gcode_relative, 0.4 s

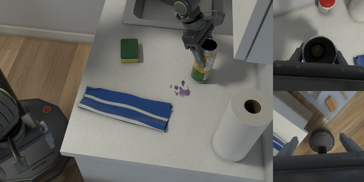R 600 14 1143, 0 0 -100, 0 -100 0, 110. L 567 637 1023, 48 16 -86, 33 -94 0, 65. Camera 972 49 1826, -45 33 -83, 60 80 0

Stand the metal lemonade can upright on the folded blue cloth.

T2 G91 G1 X-3.4 Y-23.9 Z39.1 A0.0 B0.0 C-0.5 S63.5
